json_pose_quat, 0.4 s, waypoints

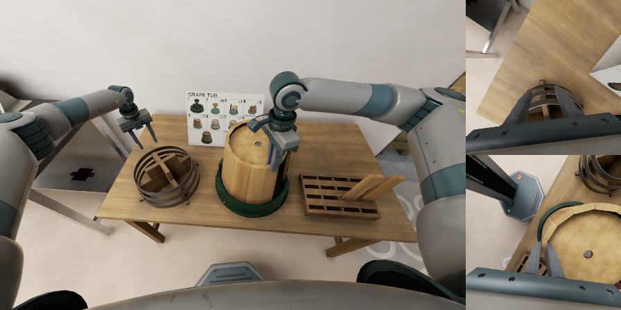R 452 -162 306, -10 -2 -99, 97 23 -10, 14. L 742 366 144, -4 -3 -100, 55 -84 0, 60. Base. Head -5 52. Camera 132 -6 785, 61 -5 -79, -8 -100 0
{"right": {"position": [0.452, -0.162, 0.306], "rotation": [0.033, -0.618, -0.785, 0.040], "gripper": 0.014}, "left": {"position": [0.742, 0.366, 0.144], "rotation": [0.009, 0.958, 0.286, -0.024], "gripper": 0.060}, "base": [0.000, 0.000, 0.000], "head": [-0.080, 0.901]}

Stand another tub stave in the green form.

{"right": {"position": [0.453, -0.162, 0.305], "rotation": [0.035, -0.618, -0.785, 0.041], "gripper": 0.036}, "left": {"position": [0.742, 0.365, 0.144], "rotation": [0.008, 0.958, 0.286, -0.024]}}
